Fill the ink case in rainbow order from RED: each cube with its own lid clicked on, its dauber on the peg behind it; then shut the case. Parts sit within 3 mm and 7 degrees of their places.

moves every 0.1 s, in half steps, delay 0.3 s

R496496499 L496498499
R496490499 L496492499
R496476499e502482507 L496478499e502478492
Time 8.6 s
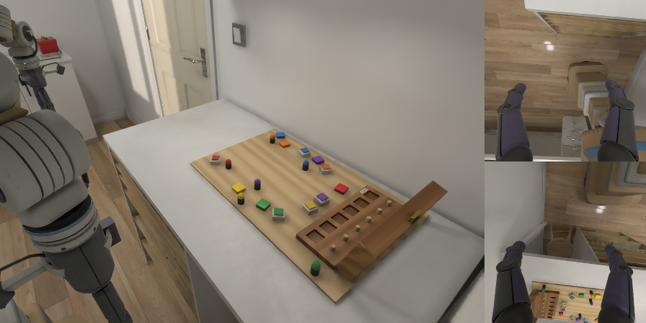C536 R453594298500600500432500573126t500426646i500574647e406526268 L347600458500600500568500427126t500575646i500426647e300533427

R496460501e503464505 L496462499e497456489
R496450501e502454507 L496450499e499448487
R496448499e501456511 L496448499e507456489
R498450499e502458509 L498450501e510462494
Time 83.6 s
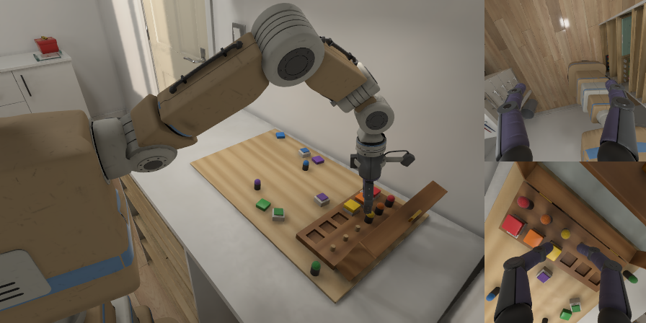C536 R575624376516598495467500406038t500472646i500527646e514527359 L284584407500600500593500538126t500575646i500426647e298516351

R383504533501518501500
R386506533501518501500
R383508533500518503500e497498509
R390508532500518503500e517520503
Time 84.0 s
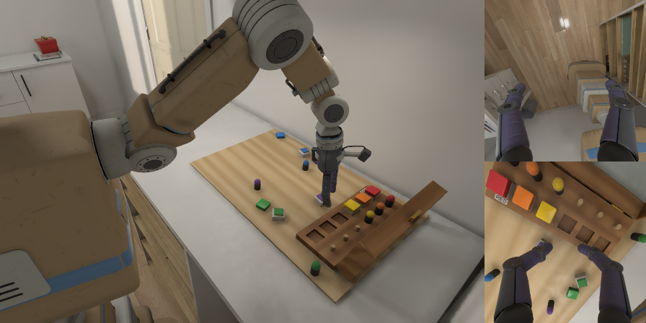C536 R551624383516598492454500411040t500471646i500528646e508520356 L284584407500600500593500538126t500575646i500426647e298516351

R400508528500518503500e531534503
R417508522500514503500e534538511
R441514515500512503500e528532522
R465520507500510500500
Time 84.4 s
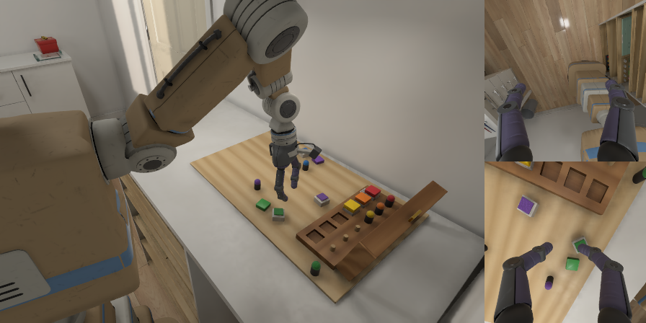C536 R526626390515598491443501418040t500471646i500528646e507520357 L284584407500600500593500538126t500575646i500426647e298517351

R484514502
hold
hold
hold
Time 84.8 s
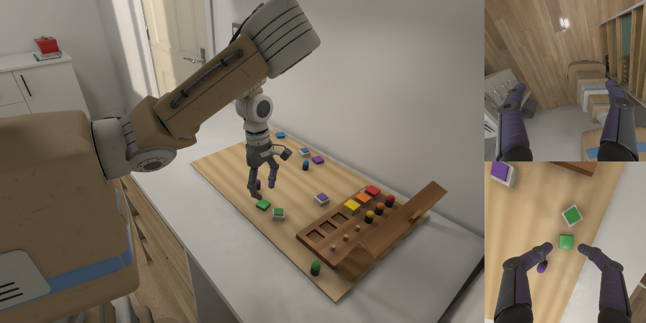C536 R513630394514598489436501424041t500471646i500528646e513526360 L284584407500600500593500538126t500575646i500426647e298516351

R499516499
R499534499
R499536496499500501500
R499530496t500504500i500496500
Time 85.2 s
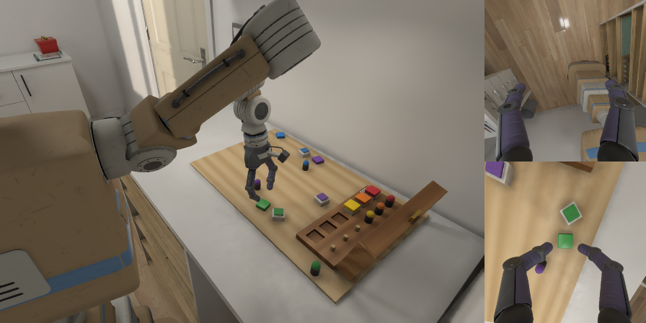C536 R513630394514598489435500424041t500471646i500528646e513526361 L284584407500600500593500538126t500575646i500426647e298516351

R499522496
R500516497t500504500i500496500
R499506499t500504500i500496500
Rt500504500i500496500
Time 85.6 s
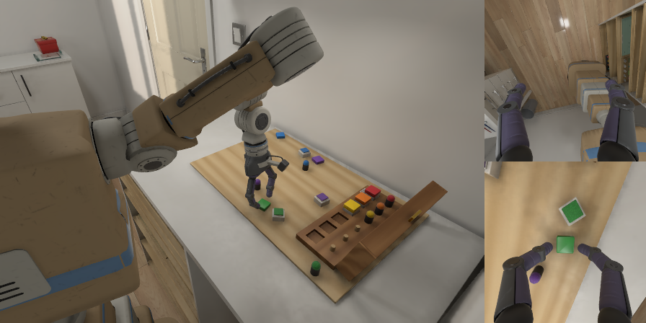C536 R513638394513599488435499424039t500472646i500528646e516531365 L284584407500600500593500538126t500575646i500426647e298516351

Rt500504500i500496500
R500494497t500502500i500496499
R500480497500506500500t500508497i500487495
R503462497500514500500t500514495i500478492
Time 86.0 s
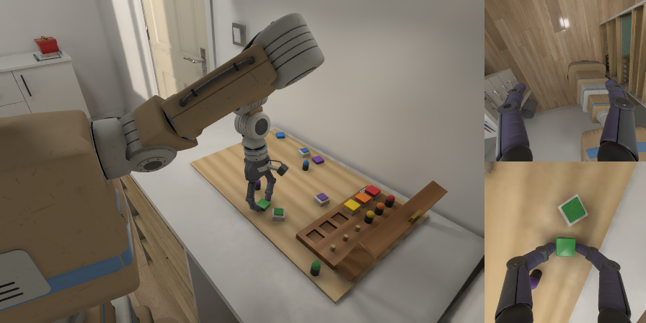C536 R512641394513599489435500424030t500477646i500524646e517533366 L284584407500600500593500538126t500575646i500426647e298516351

R508446494501526501500t500515494i500477491
R514440494501540501500t500516494i500477491
R520456494499548501500
R523478491499552501500
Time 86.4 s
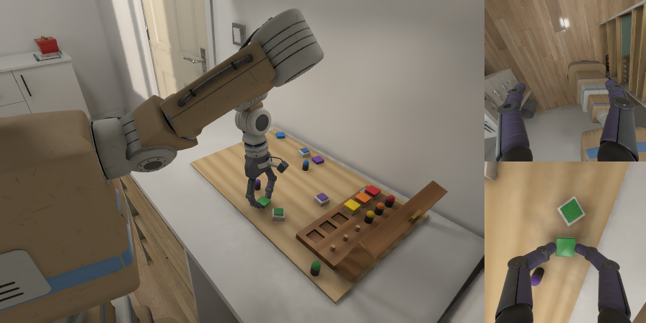C536 R513637394512598488432500427027t500478645i500522646e516530364 L284584407500600500593500538126t500575646i500426647e298516351

R527490490499560501500
R527494487499564501500
R525494488500560500500
R521496490500552500500
